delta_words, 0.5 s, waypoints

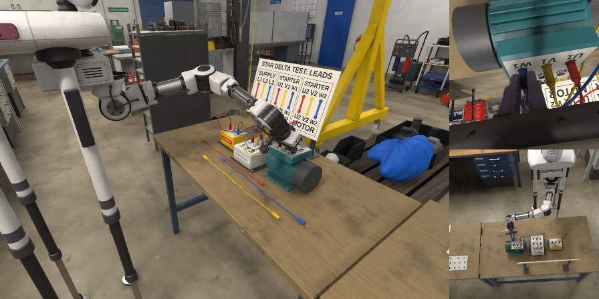R 256 437 822, 50 74 45, -66 -1 75, 11. Base. Camera 610, 0 47 88, 100 1 0

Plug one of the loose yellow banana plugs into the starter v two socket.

R left 3 up 6 near 1 tipaway 0 open 15 B500500500
